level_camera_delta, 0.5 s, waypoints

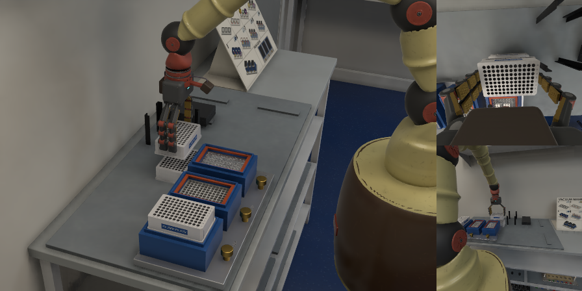R -83 772 1261, -1 100 0, 33 0 94, 123. Base. Camera 1752, 2 53 85, 100 -3 0

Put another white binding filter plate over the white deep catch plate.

R509469473500524500494 B500500500
